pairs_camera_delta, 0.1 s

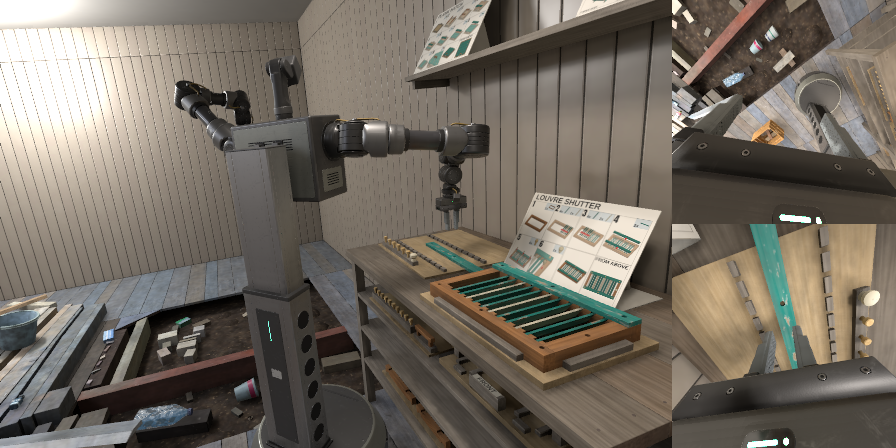R 463 10 1514, 10 97 23, -98 14 -17, 25. L -423 -310 1848, 10 97 24, 84 4 -55, 110. Base. Camera 560, -11 -97 -24

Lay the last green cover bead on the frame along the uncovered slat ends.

R: position x=+5 y=+44 z=+11 rotation rx=-0.1 ry=-0.5 rz=-0.1 grip=+16 | L: position x=+0 y=+0 z=+0 | base forward=+0 left=+0 turn_left=+0.0
